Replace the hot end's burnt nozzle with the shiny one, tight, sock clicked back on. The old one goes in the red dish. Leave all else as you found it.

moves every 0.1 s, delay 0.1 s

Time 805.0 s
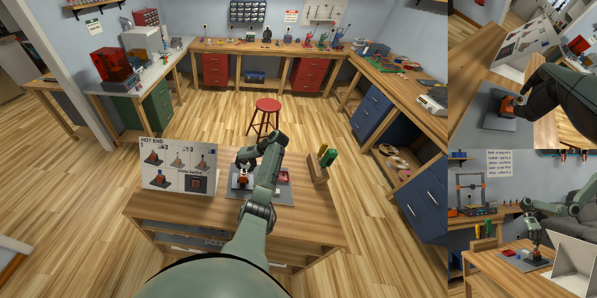C546 R525682392503600500403503524018t519530648i520582650m508552589r487549579e525636311

R500499500499470500500t500502500i500497500
R500499500500473500500i500498500
R500499500500478500500t500499500i500499500
R500499500500488500500t500502500i500499500
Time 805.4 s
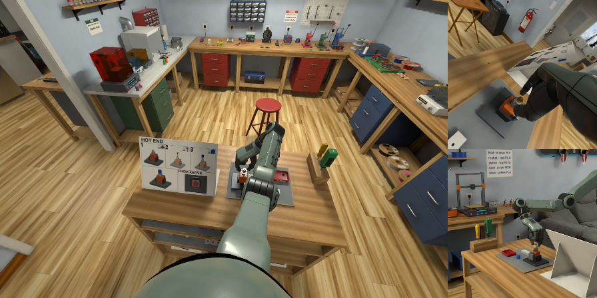C546 R524682392502600501402503480016t519532648i520580650m508552589r487549579e526620323

Rt500503499i500495499
Rt500499500i500499500
Rt500499500
Rt500497501
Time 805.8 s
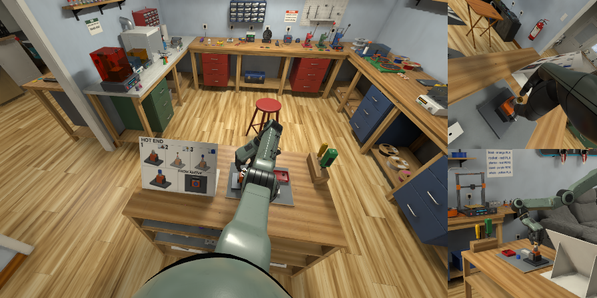C546 R524682392502600501403502474015t519532648i520578650m508553589r487549579e526619324

Rt500502500i500497500
Rt500506500i500495500
Rt500510500i501495500
Rt500504500i501495500
Rt500503500
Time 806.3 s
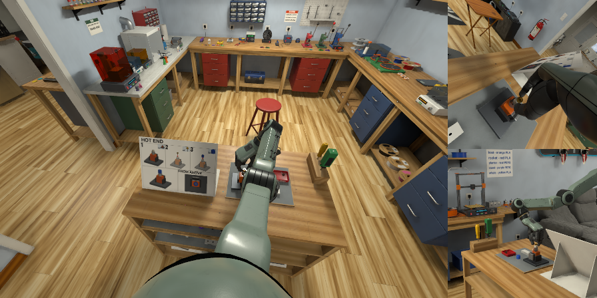C546 R524682392502600501403503474007t519538648i521574650m508553589r487549579e526619324

Rt500499500i500499500
Rt500505499i500495499m500500499r500500499
Rt501510498i501491497m500500496r500500496
Rt501512497i502488496
Rm500500496r500500496
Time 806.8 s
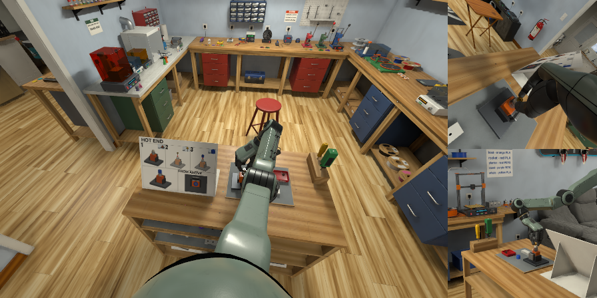C546 R524682392502600501403503474002t520541648i521570650m508553587r487549577e526619324

Rt501511497i502489497m500500496r500500497
R500499500500502500500m500500496r500500497
R500499500500510500500m500500496r500501497
R500500500500519500500m500500496r500501497
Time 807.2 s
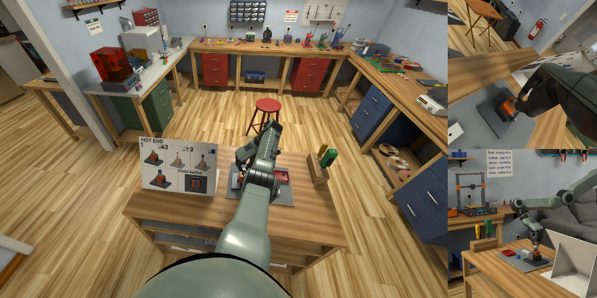C546 R524682392502600501403503478001t520541648i522570650m508553582r487549573e526622322

R501500499500526500500t501510497i501491497r500501497
R501500500500529500500t502508497i501492497m500500497r500501497
R500500500500532500500t502507498i501493497m500501497r500501497
R500500500500535500500r500501498
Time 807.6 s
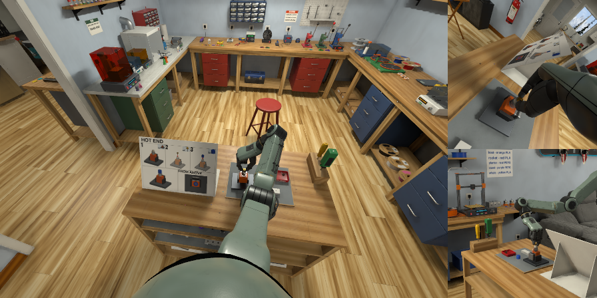C546 R525682392503600499402503518002t519541648i522570650m508553578r487550569e525637310

R501500499500537500500t502511497i501490497r500501499
R500500499501539500500i501489497
R500500500501540500500
R500500500500540500500
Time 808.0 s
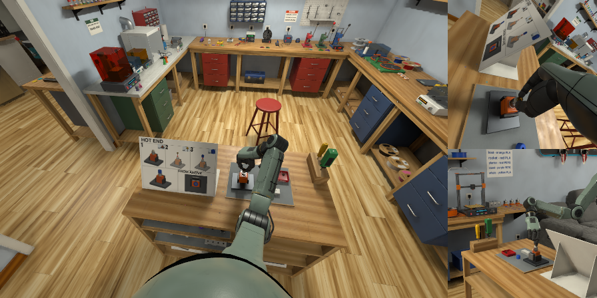C546 R525682392502600498429503570002t519542648i521570650m508554576r487551568e519651296

R500500500500539500500i502489496
R500500499500538500500
R500500499500537499500
R499500499500537499500
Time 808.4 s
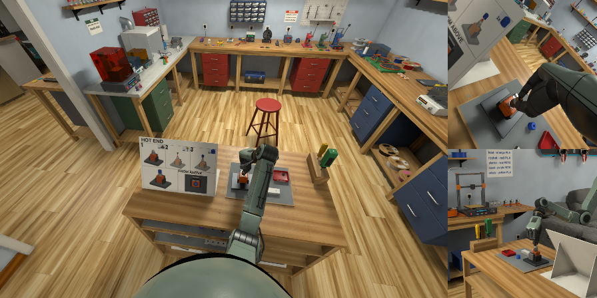C546 R526682392500600497481503598002t519542648i522570650m509554576r487552568e511659286

R499500499500536499500
R500500500500535499500
R500500500500536499500
R499500499500536499500
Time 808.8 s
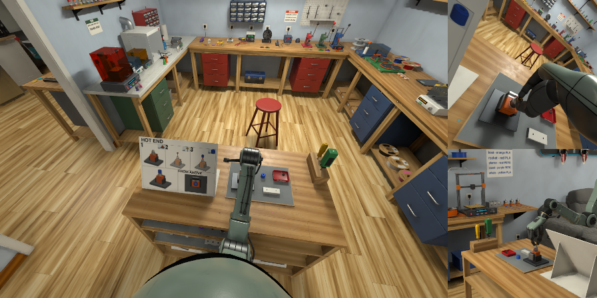C546 R526682392498600498536503593002t519542648i522570650m508554576r487552568e504660284

R499500500499536500500
R499500500499535500500
R499500500499529499500t503511497
R499500500499520499500
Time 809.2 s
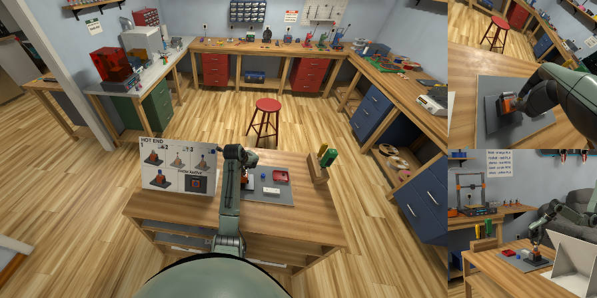C546 R526682391497600499579502562002t519542648i522570650m509554576r487552568e499658289

R499500500499510500500
R499500500499503500500
hold
hold
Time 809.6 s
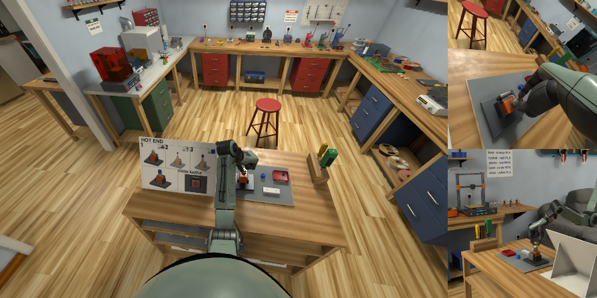C546 R526682391498600499587502550002t519542648i522570650m508554576r487552568e498657291

hold
Rt503510497i501490497
Rt502504499i501496499
Rt500499500i501500500
Ri500501500
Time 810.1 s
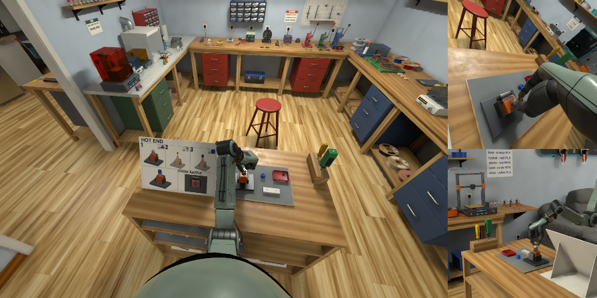C546 R526682391498600499586503550003t519541648i522571650m508554576r487552568e499657291

Rt500499500
Rt500499500i499500500
Rt500498500i500501500
Rt500494500i499506499m500500502r500499502
Rt501491500i499510499m500501505r500498506
Rm500499505r500499506
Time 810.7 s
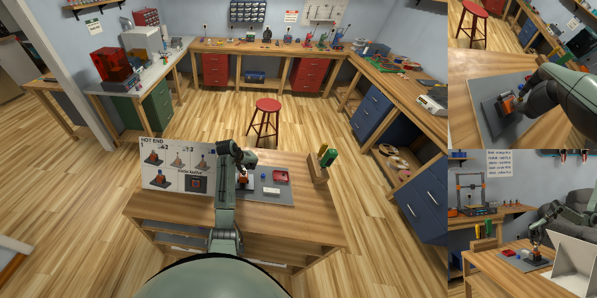C546 R526682391498600499586503550012t519535648i521577649m509554578r487550570e499657291

Ri499505501m499499509r500499507
Rr500499506
Rm500501504r500499505
R500500500500492500500i500499500m500500503r500499503
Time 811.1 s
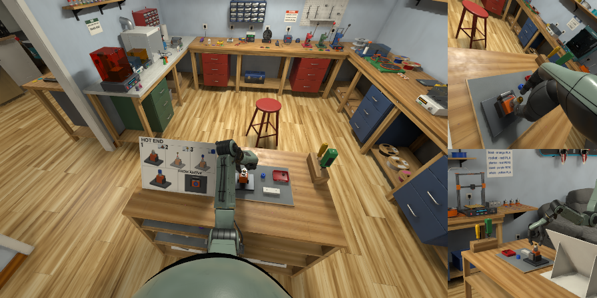C546 R526682391498600499586503550018t520531648i520583650m508553586r487549578e499657291

R500500500500481500500
R501500500500472500500m500500502
R501499500500467500500m500500502
R500500500500465500500
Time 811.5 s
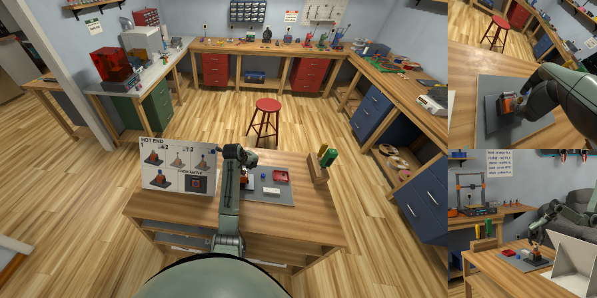C546 R526682392499600497561503580018t519531648i520583650m508553589r487548579e502660286

R500500500501465501500
R501500500501465501500
R501499500500464501500
R501499500500464501500
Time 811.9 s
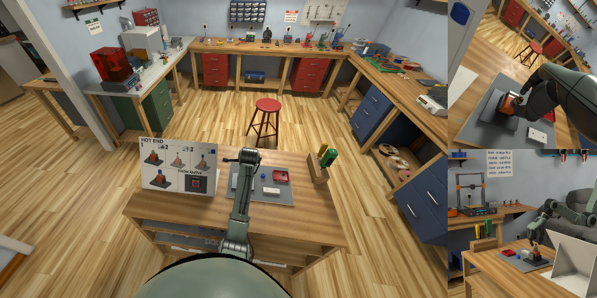C546 R525682392500600497510503599018t520531648i520582650m508553590r487548579e508660284

R500500500500464501500
R500500500500464501500
R500499501500462501500
R500500501500461501500
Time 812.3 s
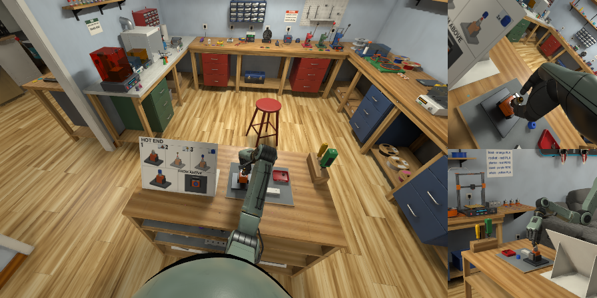C546 R525682392502600497455503589018t520531648i520582650m508553590r487548579e516655291

R501500501500461501500
R500499500500461501500
R500499500499461501500
R500499500499462500500
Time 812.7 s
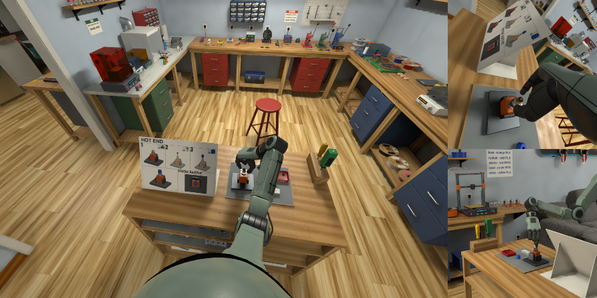C546 R525683392503600499412503548018t520531648i520582650m508553590r487548579e523644304

R500499500499465500500
R499499500499468500500
R499498500500470500500i500497500
R500499500500472500500t500499501i500498500
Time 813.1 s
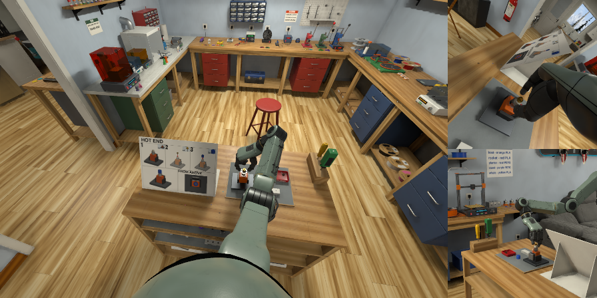C546 R524682392503600501400503498018t520531648i520582650m508553590r487548579e526629317

R500499500499475500500t500503500i500495499m500500499
R500499500499485500500t500501501i500498500m499500500
R500499500500495500500t500502500i500497500m499500500
Rt500506499i501493499m500500498r500500499
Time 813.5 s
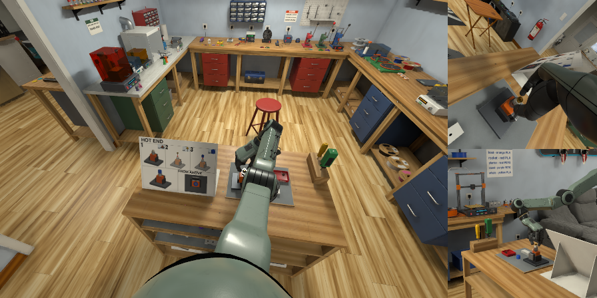C546 R524682392502600501403502474015t520532649i520579650m507552589r487548579e526619324

Rt500502500i500501500m500500501r500500501
Ri500499500
Rt500502501i500498501r500500501
Rt500504500
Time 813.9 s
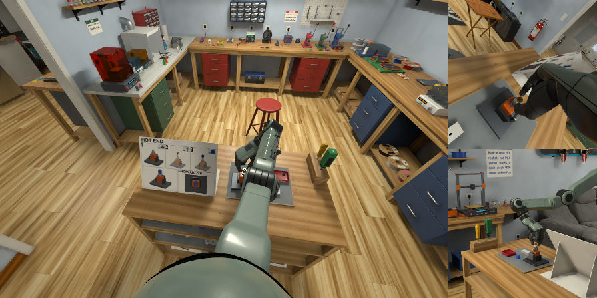C546 R524682392502600501403502474011t519534649i521576650m508552590r487548580e526619324

Rt500506500i500495500
Rt500503499i500497499
Rt500506498i501493498m500500498r500500498
Rt500502500i500499500m500500499r500500499
Rt500503499i500497499
R500499500500501500500t500507498i501492498m500500497r500500498
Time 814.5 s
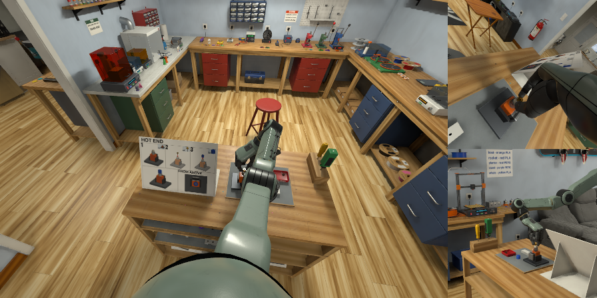C546 R524682392502600501403502474003t520540649i521571650m508552589r487548579e526619324

R500500500500508500500t501512496i502487496m500500496r500500496
R500500500500516500500i502488496
R500500500500524500500m500500496r500500497
R501500500500529500500m500500496r500500497
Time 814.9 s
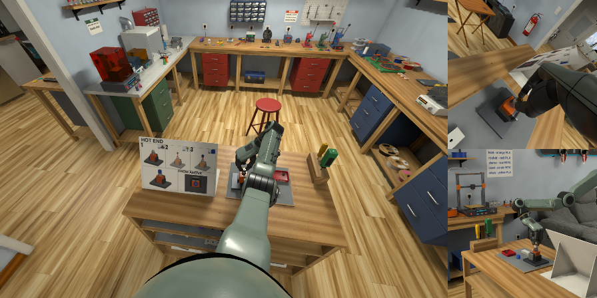C546 R524682392503600500400503491001t519541648i522569650m508553585r487548575e526628317

R501499500500531500500r500500497
R500500500500534500500t503511497m500500496r500501497
R500500500501536500500r500501497
R501500499501538500500m500500496r500501497
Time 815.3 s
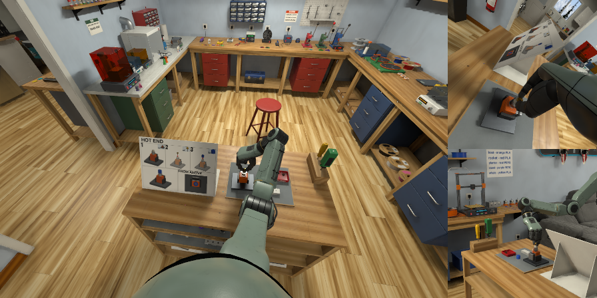C546 R525682392502600498409503541001t519541648i522569650m508553581r487549571e523643304

R500500499500540500500
R500500499500540500500m500501497r500501498
R500500499500539500500
R500500499500538499500
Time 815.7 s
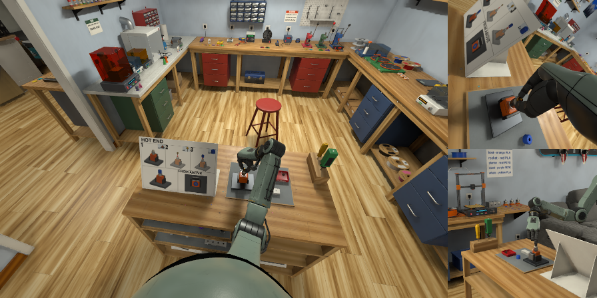C546 R525682392501600497449503586002t519542648i522570650m508553577r487550569e516655291

R499500499500537499500r500502499
R500500499500536499500
R500500499500535499500
R499500499500535499500
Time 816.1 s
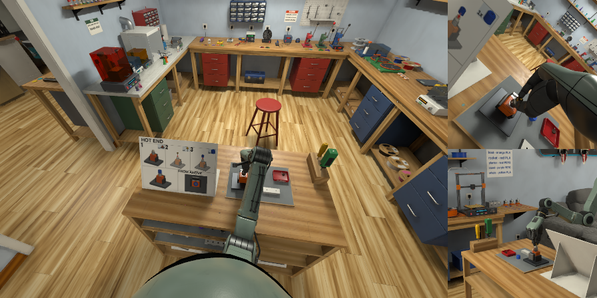C546 R526682392499600497504503600002t519542648i522570650m508554576r487552567e508660284

R499500500500536499500
R500500500499536499500
R499500500499536499500
R499500500499537499500
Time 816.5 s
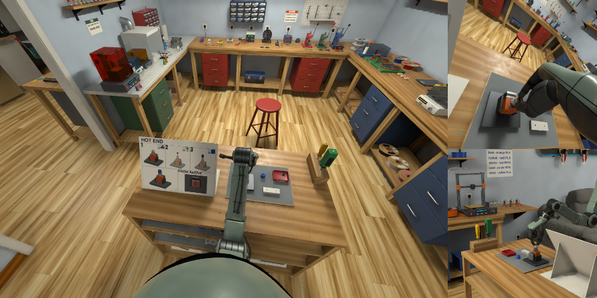C546 R526682392498600498556503583002t519542648i522570650m508554576r487552567e502660285

R499500500499532499500
R499500500499524499500
R499500500499514499500t504511497
hold
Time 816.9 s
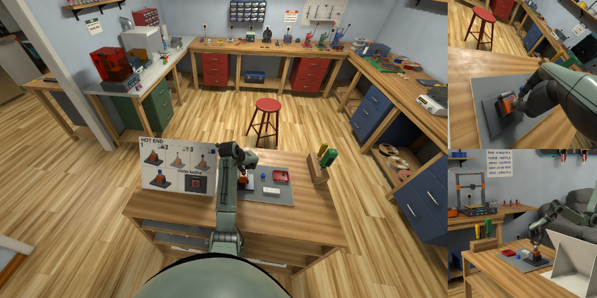C546 R526682391498600500586502552002t519542648i522570650m508554576r487552567e499657291

hold
R500500500499500500500t503509497i501491497
Rt501504499i500496499
Rt499500500i500501500
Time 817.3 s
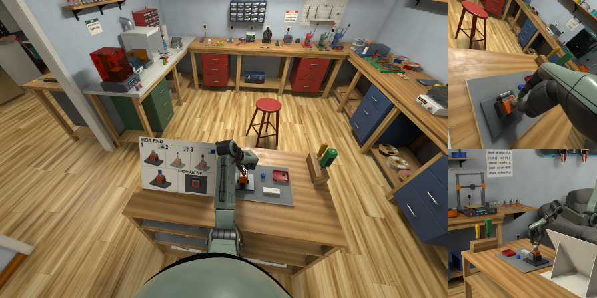C546 R526682391498600499587502550002t519541648i521570650m508554576r487552567e498657292

Rt500499500
Ri500501500
Rt501499500
Rt501498500i500502500
Rt500494500i499507500m500500502r500499502
Rt500492500i498511499m500498505r500497507
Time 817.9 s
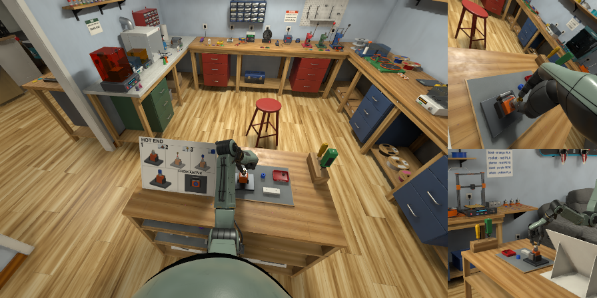C546 R526682391498600499587502550006t519539648i522573650m508554576r487552567e499657292

Ri498508500m500497507r500497508
Ri499504500m500499508r500498508
Rr500499506
R500500500500499500500m500501505
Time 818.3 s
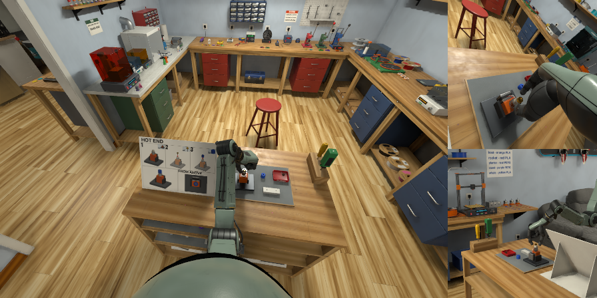C546 R526682391498600499587502550017t519532648i520582650m508551584r487549576e499657292

R500500500500492500500
R500500500500483500500t501499500m500500503r500500501
R500500500500474500500
R500499500500467501500
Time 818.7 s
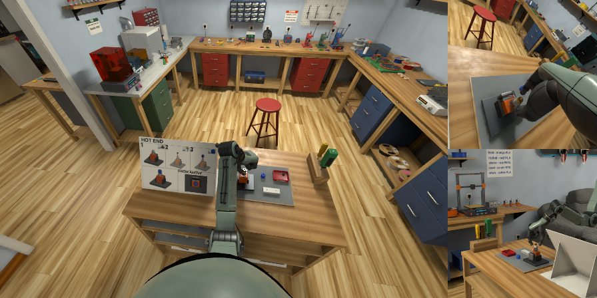C546 R526682392498600498576503565018t519531648i520582650m508552588r487548579e501659288

R501500499500465501500m500501501
R501500500501464501500
R500500500501464501500
R500499500501469500500
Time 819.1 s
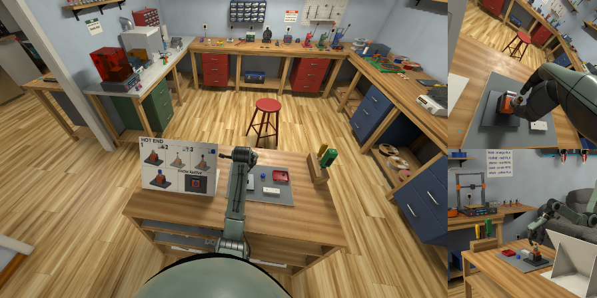C546 R526683392499600497531503595018t520530648i520582650m508552589r487548580e506660284

R501499500501475500500
R500500500500485501500
R500500500500495501500
hold
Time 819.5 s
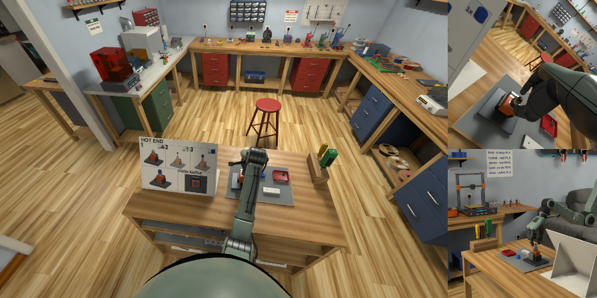C546 R525682392500600497500503600018t520530648i520582650m508552589r487548580e509660285

hold
R500500500500490500500
R500500500500478500500
R501500500499470500500
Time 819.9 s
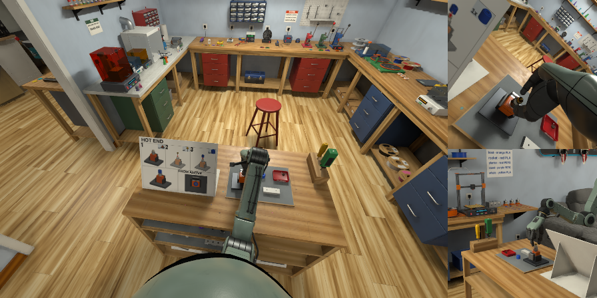C546 R525682392501600498489502599018t520530648i520582650m508552589r487548580e512659286

R501500500499465501500
R500500501500462501500
R500499501500460501500
R500499500500460500500
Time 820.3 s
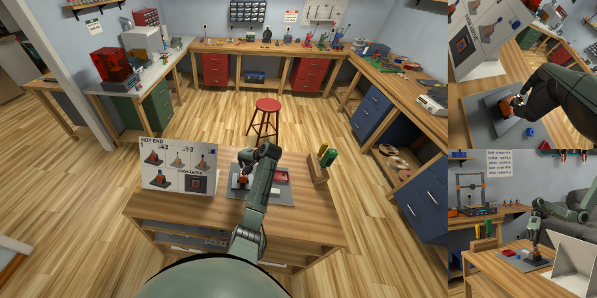C546 R525683392502600498439503579018t520530648i520582650m508553589r487548580e519651296

R501499500500461500500
R500500500499462501500
R500499500499464501500
R499499500499467500500
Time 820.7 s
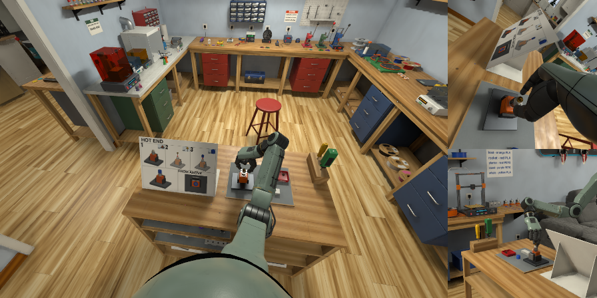C546 R525683392502600499405503530018t520530648i520582650m508553589r487548580e525637310

R499499500500470500500t500499500i500501500
R499499500500472500500t500502500i501497500
R500499500500475499500t500501500i500498500
R500499501500483499500t500505499i500494499m500500498r500500498
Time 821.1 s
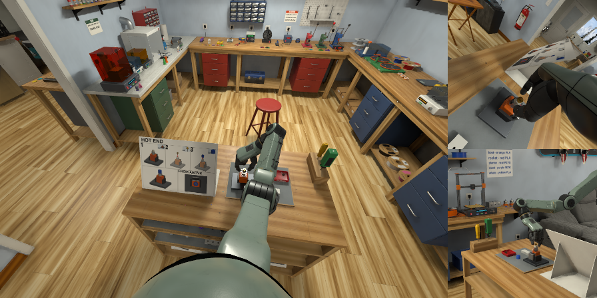C546 R524683392502600501401502485018t520531648i521582650m508553589r487548580e526622322

R500499500499493500500t500501500i500499500m499500500r500500501
Ri500499500m500500501r500500501
Rt500503500i500496499m500500499r500500499
Rt500500501i500499501m500500501r500501500
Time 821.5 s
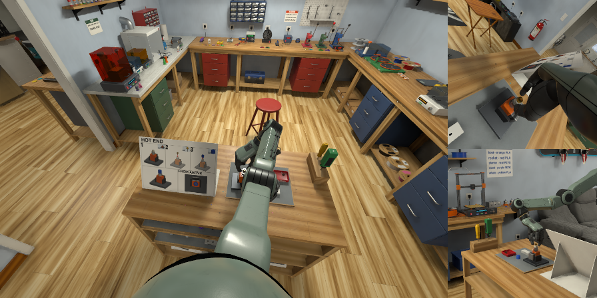C546 R524682392502600500403502474015t520533648i521579650m508552589r487548580e526618324

Rt500504501i500497501r499500500
Ri500498501r500500501
Rt500505500i501494500
R500500500t500505500i501494500
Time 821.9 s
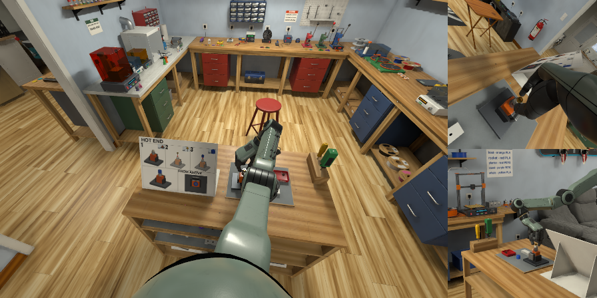C546 R524682392503600500403502474009t520536649i521576651m508552590r486549580e526618324

Rt500502499i500497499
Rt500506498i501494498m500500498r500500498
Rt500510497i501490497m500499496r500500496
Rt501513497i502487496
